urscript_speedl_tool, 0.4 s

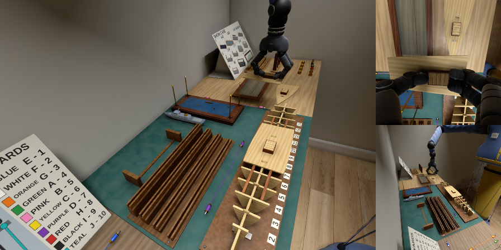R 325 368 803, 0 100 1, 82 1 -57, 39, tips 0 -31 158, 15 30 159, -15 30 160. Base. Camera 509, -7 59 80, 99 12 0

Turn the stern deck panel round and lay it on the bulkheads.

speedl(in_tool([-0.146, 0.115, 0.001, 0.01, -0.02, 1.11]), a=5)
rq_move(215)
set_thumb([0.000, 0.000, 0.000])
set_index([0.000, 0.000, 0.000])
set_middle([0.000, 0.000, 0.000])
set_base([0.000, 0.000, 0.000])
